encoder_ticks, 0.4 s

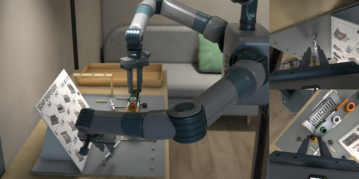R joints 113 30 -114 116 -77 70 133, 522 -114 988, -1 0 -100, 80 60 0, 37. L joints 80 58 -91 84 -54 72 -85, 602 301 910, -13 -64 -76, 98 -20 0, 27. Torso joints 702. Base. Camera 406 1586 1661, 6 -93 -37, -100 -7 -1
3331,2384,746,3369,1173,2848,3561,37,2956,2705,1014,3006,1439,2870,1085,27,702,0,0,2048

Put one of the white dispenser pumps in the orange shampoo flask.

3363,2390,769,3364,1216,2878,3547,37,2913,2660,1013,2972,1427,2852,1042,27,702,0,0,2048
